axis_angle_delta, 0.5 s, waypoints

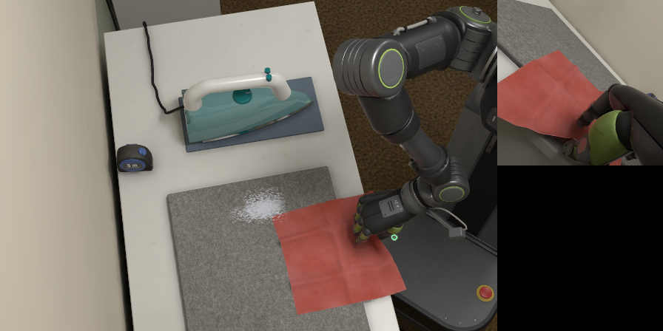R 364 -129 30, 11 -10 -99, 74 -66 15, 12, tips 16 32 113, 18 71 113, 6 50 71, -12 46 63, -26 44 58. Camera 935 32 1459, -35 -28 -89, -58 81 -3

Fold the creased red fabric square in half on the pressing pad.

position: -0.2 0.1 0.1; rotation: 0.71 0.71 0.00 2.1; gripper: 1.1; thumb: 0.0 0.0 0.0; index: 0.0 -0.2 0.0; middle: 0.0 0.0 -0.1; ring: 0.0 -0.1 0.0; little: 0.0 0.0 0.0
